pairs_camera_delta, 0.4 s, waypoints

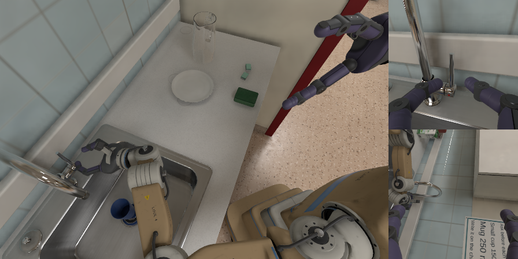R 157 -79 282, -92 39 -4, -15 -44 -89, 126, tips 0 -74 146, 0 74 147. L -349 85 619, -95 1 30, 14 -86 49, 29, tips 0 24 146, 0 -22 146. Camera 1636, -1 -49 -87

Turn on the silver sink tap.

R: position x=+0 y=+0 z=+0 thumb thumb_x=+0 thumb_y=+0 thumb_z=+0 index index_x=+0 index_y=+0 index_z=+0 | L: position x=-70 y=-4 z=+9 rotation rx=+0.0 ry=+0.4 rz=+0.3 grip=+1 thumb thumb_x=+0 thumb_y=+0 thumb_z=+0 index index_x=+0 index_y=+0 index_z=+0
